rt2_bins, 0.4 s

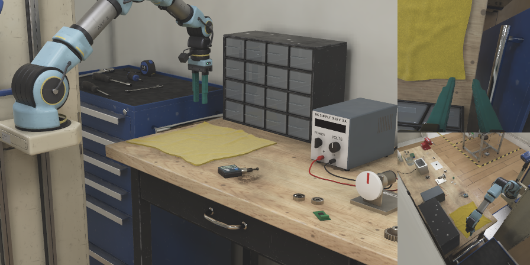R 793 -36 995, 0 0 -100, -3 100 0, 30. Camera -633 -1681 1501, 63 73 -28, 76 -65 -1

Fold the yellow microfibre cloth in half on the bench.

0 138 128 107 128 128 128 158
